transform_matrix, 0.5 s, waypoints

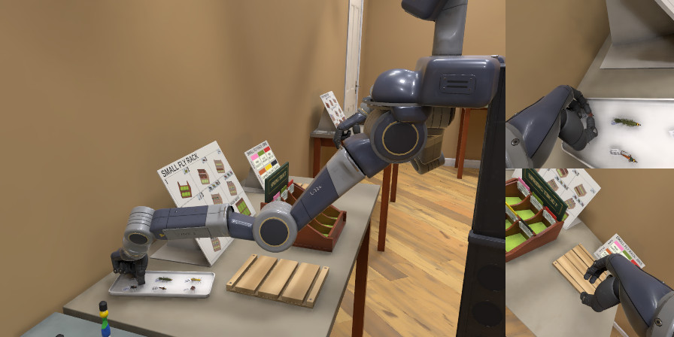R 416 -498 216, 0 1 -100, 91 42 0, 24, tips 15 27 124, 24 66 125, 7 66 125, -10 40 66, -21 39 59. L 665 356 0, 4 -2 -100, -90 43 -4, 0, tips 18 -36 106, 19 -57 108, 6 -44 66, -10 -41 59, -21 -41 53. Base. Camera -114 1057 576, 50 -82 -26, -85 -52 0
right matrix: -0.421 0.907 0.001 0.416 0.907 0.421 0.005 -0.498 0.004 0.003 -1.000 0.216; gripper: 0.024; thumb: 0.015 0.027 0.124; index: 0.024 0.066 0.125; middle: 0.007 0.066 0.125; ring: -0.010 0.040 0.066; little: -0.021 0.039 0.059
left matrix: -0.431 -0.902 0.037 0.665 -0.902 0.431 -0.016 0.356 -0.001 -0.040 -0.999 0.000; gripper: 0.000; thumb: 0.018 -0.036 0.106; index: 0.019 -0.057 0.108; middle: 0.006 -0.044 0.066; ring: -0.010 -0.041 0.059; little: -0.021 -0.041 0.053
base: 0.000 0.000 0.000

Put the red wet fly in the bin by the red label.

right matrix: -0.421 0.907 0.000 0.416 0.907 0.421 0.005 -0.498 0.005 0.002 -1.000 0.216
left matrix: -0.432 -0.901 0.035 0.666 -0.902 0.431 -0.017 0.356 0.000 -0.038 -0.999 0.027; thumb: 0.019 -0.038 0.105; index: 0.019 -0.054 0.107
